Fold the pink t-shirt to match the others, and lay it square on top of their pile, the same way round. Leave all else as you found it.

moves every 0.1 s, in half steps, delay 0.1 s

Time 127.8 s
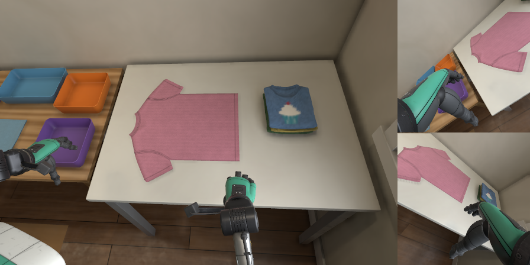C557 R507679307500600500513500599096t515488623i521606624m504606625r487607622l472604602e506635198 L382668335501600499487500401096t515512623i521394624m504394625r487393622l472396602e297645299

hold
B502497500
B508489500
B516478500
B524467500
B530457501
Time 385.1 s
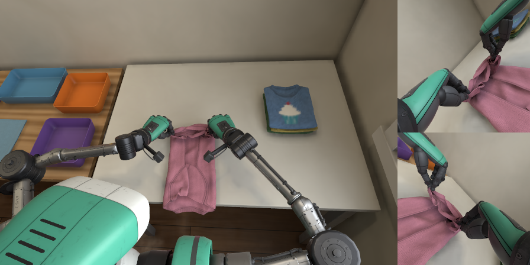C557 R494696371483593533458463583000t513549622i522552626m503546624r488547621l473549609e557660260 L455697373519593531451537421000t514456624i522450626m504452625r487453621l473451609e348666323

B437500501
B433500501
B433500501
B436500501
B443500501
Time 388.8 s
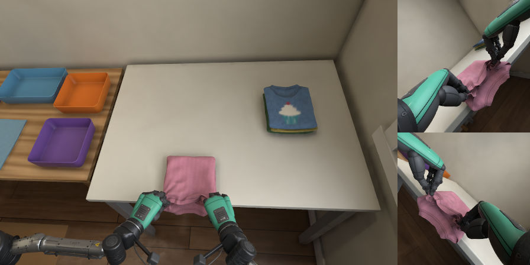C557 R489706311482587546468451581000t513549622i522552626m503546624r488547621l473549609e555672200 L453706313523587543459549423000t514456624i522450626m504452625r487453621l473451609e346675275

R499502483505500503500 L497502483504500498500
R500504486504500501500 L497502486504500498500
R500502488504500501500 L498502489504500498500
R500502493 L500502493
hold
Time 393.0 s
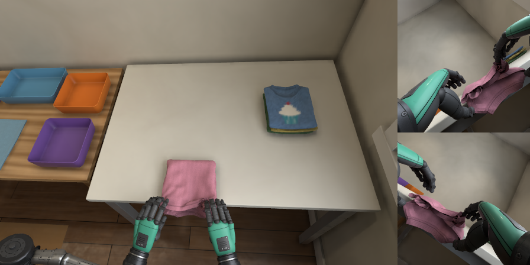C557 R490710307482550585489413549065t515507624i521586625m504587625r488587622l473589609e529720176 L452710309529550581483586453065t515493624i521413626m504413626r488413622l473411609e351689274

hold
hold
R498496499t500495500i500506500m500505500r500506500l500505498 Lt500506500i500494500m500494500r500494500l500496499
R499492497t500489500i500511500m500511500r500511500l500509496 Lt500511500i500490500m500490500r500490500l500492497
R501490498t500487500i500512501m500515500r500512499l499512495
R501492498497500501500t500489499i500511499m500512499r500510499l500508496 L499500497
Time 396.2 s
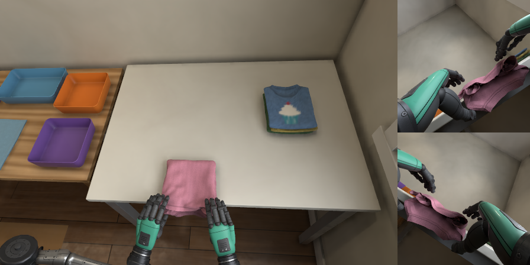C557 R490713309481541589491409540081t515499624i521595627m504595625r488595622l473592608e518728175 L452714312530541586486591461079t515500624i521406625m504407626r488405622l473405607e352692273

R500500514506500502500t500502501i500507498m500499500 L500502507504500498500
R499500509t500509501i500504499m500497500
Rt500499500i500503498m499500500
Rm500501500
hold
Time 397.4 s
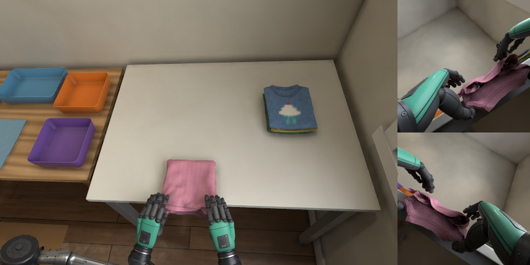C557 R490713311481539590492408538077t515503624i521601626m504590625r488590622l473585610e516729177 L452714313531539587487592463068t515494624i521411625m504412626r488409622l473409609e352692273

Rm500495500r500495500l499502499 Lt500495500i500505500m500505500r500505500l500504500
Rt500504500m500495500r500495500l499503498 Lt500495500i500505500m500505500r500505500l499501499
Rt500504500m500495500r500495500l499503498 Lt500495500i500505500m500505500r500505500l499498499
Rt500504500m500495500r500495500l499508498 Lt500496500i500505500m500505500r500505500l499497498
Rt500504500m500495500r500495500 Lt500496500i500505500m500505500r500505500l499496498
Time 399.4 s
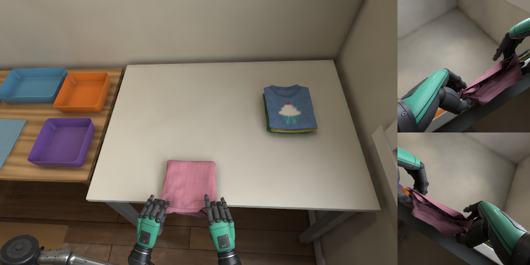C557 R490713311481539590492408538041t515524625i521602625m504558626r487557622l472590609e516729177 L452714313531539587487592463012t515472625i521443626m504446626r488443622l472410609e352692273

Rt500504500m500492499r500494500 Lt500495500i500508499m500507499r500506500
Rt500504500m500492499r500494500 Lt500494500i500509498r500506499
Rt500505500m500494499r500494500 L500500500t500492499r500506499
Rt500505500m500497498 Lt500490497i499508497m501505497
Rt500505500 Lt502477493i498514495m501508496
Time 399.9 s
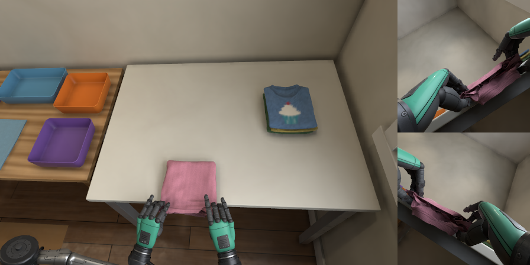C557 R490713311481539590491408538034t515529625i521602625m504553628r487548622l472590609e516729177 L452714313531539587487592463006t515471626i522448626m504450627r488452621l472410609e352692273

Rt500506500 Lt503468487i497519492m501511494l500501500
Rt500506499 Lt503466486i496519491m501512494
Rt500506499 Ll500501500
Rt500506499 Li497520491l500502501
Lm503510494
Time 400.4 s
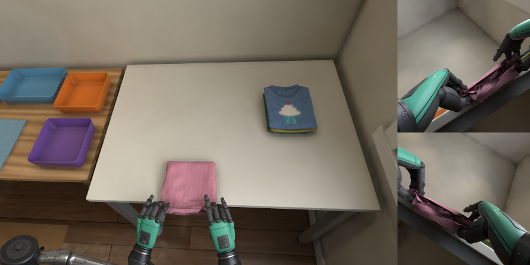C557 R490713311481539590491408538029t515534625i521602625m504555627r487546622l472590609e516729177 L452713313531539587487592463002t515467625i523448626m502452626r488454621l472411609e352692273

hold
Rt500505500 Ll501499500
hold
Rt500506499
Rt500509499
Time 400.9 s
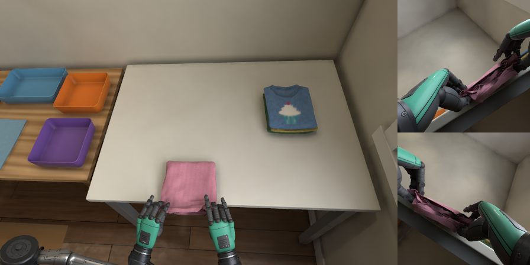C557 R490713311481539590491408538027t515537626i521602625m503556628r487546622l472590609e516729177 L452714313531539587487592463002t515467625i522448626m502452626r488454621l473412610e352692273

hold
Rt501508497i500499500m501493496r499513501
Rt502518492i499492502m501489495r500525500
Rt503527486i499487502m501485493l500499500
Rt503528486i500489502m501484493
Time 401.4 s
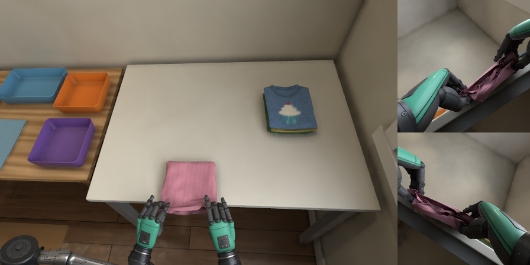C557 R490713311481539590491408538019t516543624i521597627m504558628r487559623l472590609e516729177 L452714313531539587487592463002t515467625i522448626m502452626r488454621l473412610e352692273

R497502501t502522488l500499500
Rt500516491l500498501
R497500501i500499500
Rt498510494
Rm502491495l501501500
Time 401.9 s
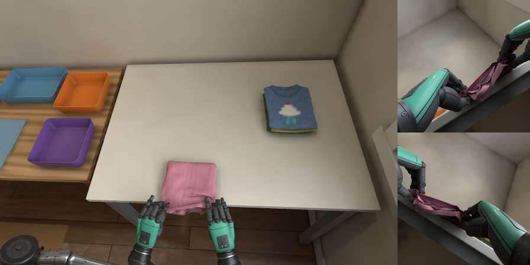C557 R490714311481539590491408538000t521559617i521587629m503551626r487571622l472587610e516730177 L452714313531539587487592463002t515467625i522448626m502452626r488454621l473412610e352692273

hold
hold
hold
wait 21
R499486502496500499500 L501490503496500502500
R501474503491500499500 L501478503493500503500
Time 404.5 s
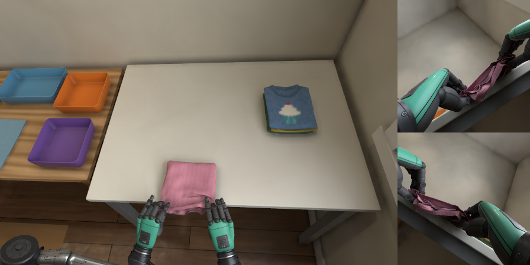C557 R490713311481539590491408538000t522560617i521587629m504550625r488571622l473587610e517729177 L452713313531539587487592463002t515467625i522448626m502452626r488454621l473412610e352692273

R499464504489500498500 L501466503491500503500
R501462503488500497500 L501460503488500504500e491472506
R499456504488500497500e580442528 L499456504487500506500e491468506
R501456506485500497500e581432534 L501456506487500506500m503509495e491468506
R502458508485498497500 L500458507487502506500e488470504
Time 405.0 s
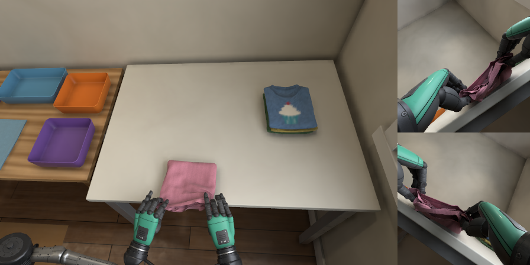C557 R490706312481548586490412546000t523560617i520587629m504550625r488571622l473587610e531720182 L452706314530547583484588455002t515467625i522448626m502452626r488454621l473412610e350687274

R502458508484496495500 L499456509486504507500e486466503
R502456511484494495500 L498456511483504508500e484464502
R501454513483496493500 L501454513483504508500e487464501
R502456516482496495500 L501456513483506508500e490464501
R502456516482496495500 L500456514483506508500e490462501
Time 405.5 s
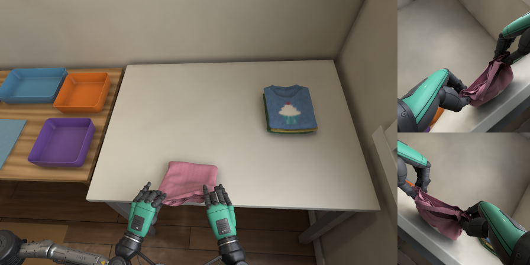C557 R490694314481561577484421559000t523560617i520587629m504550625r488571622l473587610e551692194 L452695317528561574477579443002t515467625i522449626m505452626r488454621l473412610e347677275

R502458518482494495500 L499458516483504508500e493462500
R502458518483494493500 L500458519483504508500e496462499
R501460520483494493500 L501460520483506508500e496464499
R501464520482496495500 L500464522483506508500e498466499
R502466523483496496500 L500466522484504506500
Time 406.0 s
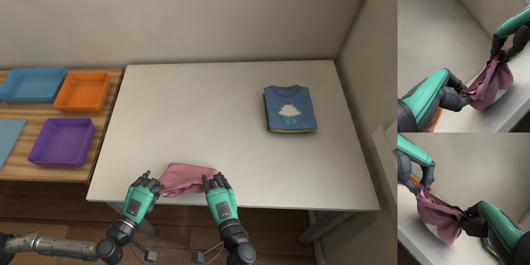C557 R490685319481574565477432570000t523560617i520587629m504550625r488571622l473587610e555669203 L452685321527574562469568433002t515467625i522449626m505452626r488454621l473412610e345668275

R502468523483496496500 L500468522484504506500
R501472520486494496500 L503472521486504507500
R501476520486496496500 L502474523487504506500
R503480521486496496500 L501478520487504506500
R501482520488496497500 L500482519488504504500
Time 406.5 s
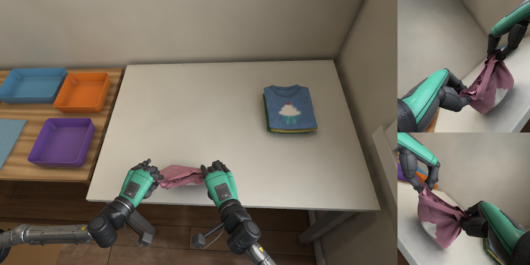C557 R491679324481583553471444577000t523560617i520587629m504550625r488571622l473587610e553651209 L453678326525583551463556426002t515468625i522449626m505452626r488454621l473412610e347662275

R501484517489498498500 L501484517490504505500
R503488514491498499500 L500488514492502505500
R502492508 L502492508496502502500m500510495
hold
hold
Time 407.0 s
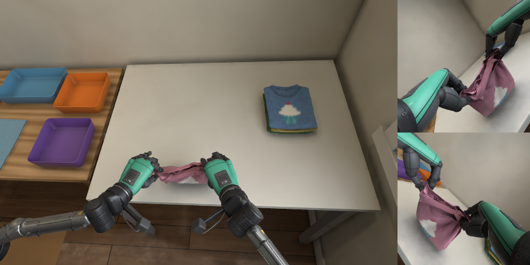C557 R491676327481587546468450581000t523560617i520587629m504549625r488571622l473587610e550643212 L453676330523587544460550423001t515467625i522449626m502453625r488454621l473412610e348660275

L498498499t504468486
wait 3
L499500497i497520491
hold
hold
Lt504467486
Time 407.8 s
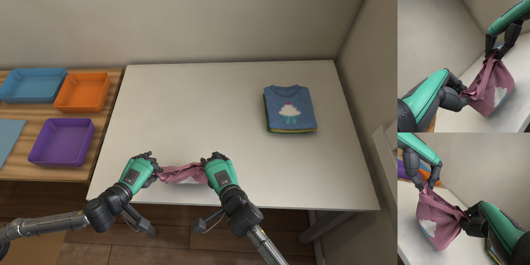C557 R491676327481587547469450581000t523560617i520587629m504549625r488571622l473587610e550644212 L453676329523587544460550423001t515468625i522450626m502454625r488454621l473412610e348660275

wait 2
R500494500 L498494499
R500488500 L498488499e501486498
R500482500 L498482499
R501480498 L501480498
R501478498 L501478498
R501474498 L502476497
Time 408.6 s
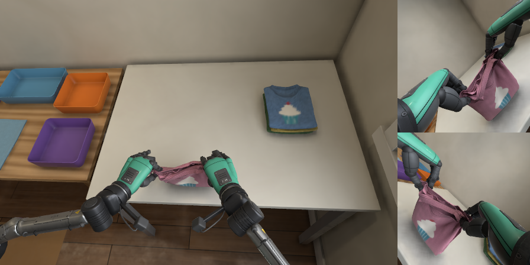C557 R491674327481587547469450581000t523560617i520587629m504549625r488571622l473587610e550643212 L453673329523587544460550423001t515468625i522450626m502454625r488454621l473412610e348657275

R504472498 L505472496
R509470494 L509470494
R513468492500498500500 L514470490499498502500
R517466489 L517468485
R520466487500496500500 L521466483500498500500
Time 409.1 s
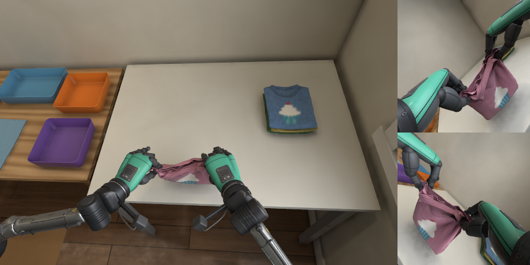C557 R493666326481586547468450580000t523560617i520587629m504549625r488571622l473587610e550643210 L455666328523587544460550423001t515468625i522450626m502454625r488454621l473412610e351653275

R523466486500496500500 L522466481
R526464486500496500500 L526466479500496500500e529472500
R529464485500496500500 L530466476
R531466482500496500500 L533464476500496500500
R534466481500496500500 L533466476
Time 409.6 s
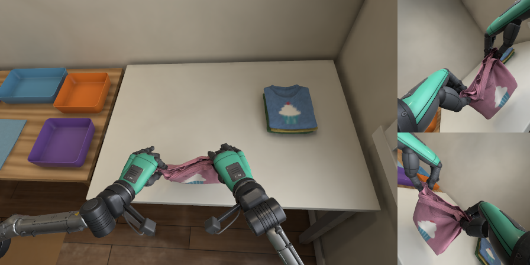C557 R498658323480586546465450579000t523560617i520587629m504549625r488571622l473587610e552647207 L460658324522587545462550422001t515468625i522450626m502454625r488454621l473412610e357648275

R534468481498494499500 L534468474502498501500
R534470481498494499500 L532472473502496501500
R534472481500494500500 L535472473
R534472481 L535474473500496500500
R535474482500496500500 L535476473
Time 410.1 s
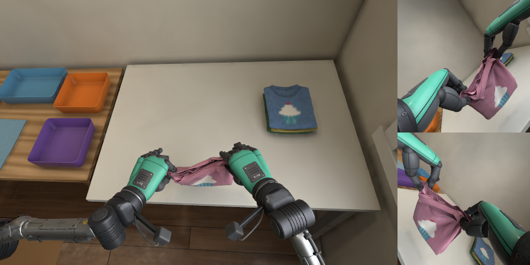C557 R508650318478587545461450577000t523560617i520587629m504549624r488571622l473587610e554653205 L470650317520587546464550421001t515468625i522450626m502454625r488454621l473412610e369642275

R534478481500496500500 L534478474500498500500e538474489
R533482483500494500500 L533482476500496500500
R531486482 L531486475
R530492484498496499500 L528492475501498498500
R527498484500496500500 L526496479500498500500
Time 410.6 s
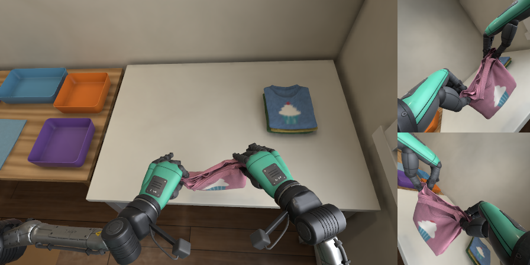C557 R515645314476586544459450576000t523560617i520587629m504549624r488571622l473587610e554656203 L478646311519587546466550420001t515468625i522450626m502454625r488454621l473412610e377638273

R523500486500496500500 L524500482500498500500
R522500488 L523500484500498500500
R518498490498498499500 L517500485
R514498493500498500500 L513498487500498500500
R509498494500498500500 L510498492e510488492
